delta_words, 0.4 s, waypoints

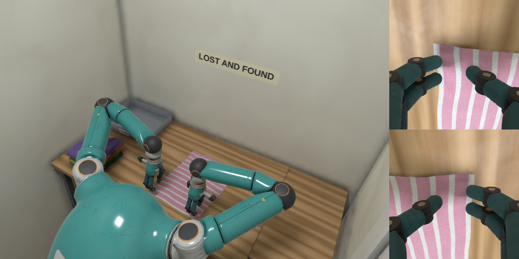R 46 1034 770, 0 100 0, -55 0 -83, 27, tips 0 -22 145, 12 22 146, -12 21 146. L -135 1035 891, 0 100 0, 55 0 83, 27, tips 0 23 145, 12 -22 147, -12 -22 147. Base. Camera 1885, 2 63 78, 100 -4 0

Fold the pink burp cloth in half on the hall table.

R left 3 down 18 near 5 cw 2 close 7t500503500i500497501m500497501 L left 4 down 16 near 3 ccw 1 tipright 1 close 7t500498501i500503500m500503500 B500500500
